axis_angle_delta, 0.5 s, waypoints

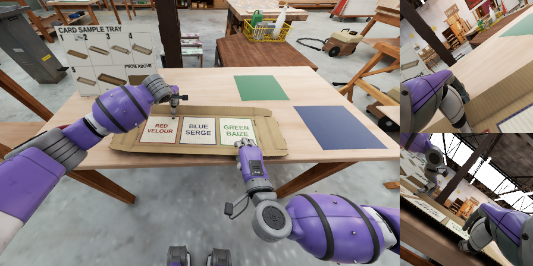R 417 -120 867, 71 3 -70, 70 4 71, 23, tips 15 27 125, 21 65 125, 3 66 126, -12 66 122. L 656 133 864, 17 0 -99, -99 -2 -17, 49, tips 9 22 118, 20 -40 116, 6 -44 115, -10 -45 114. Base. Camera 171 3 1274, 62 3 -78, 4 -100 0

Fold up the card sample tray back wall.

right position: 0.1 0.0 -0.3; rotation: -0.52 0.83 -0.19 0.2; gripper: 3.0; thumb: 0.0 -0.8 0.1; index: 0.0 0.0 0.0; ring: 0.0 0.1 0.0
left position: -0.1 0.2 0.2; rotation: 0.04 -1.00 -0.02 9.3; gripper: 3.0; thumb: -0.4 -1.0 0.3; index: 0.0 -0.1 0.0; middle: 0.0 -0.1 0.4; ring: -0.1 -0.4 0.2
base: 0.0 0.0 0.0
